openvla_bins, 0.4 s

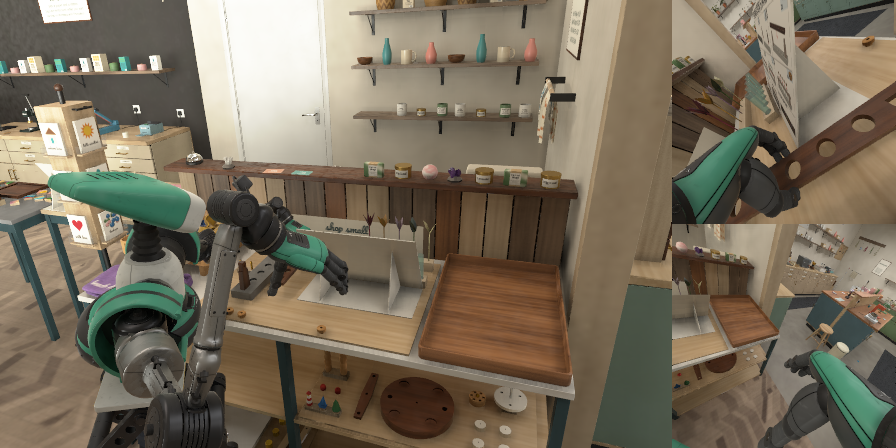R -53 107 815, -2 79 62, 97 -13 19, 96, tips 15 -12 123, 21 106 124, 4 106 125, -13 107 122, -28 104 102. L -134 118 1843, 9 92 39, -93 -6 37, 43, tips 15 -17 124, 24 -75 125, 6 -75 125, -10 -41 57, -21 -41 51. Base. Camera 924, -5 -92 -40

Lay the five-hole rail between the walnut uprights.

128 128 128 128 128 128 255 128 128 128 128 128 128 128 128 128 128 128 128 128 128 128 80 77 112 117 139 103 74 128 128 128 128 128 128 128 128 128 128 127 128 128 128 128 128 128 128
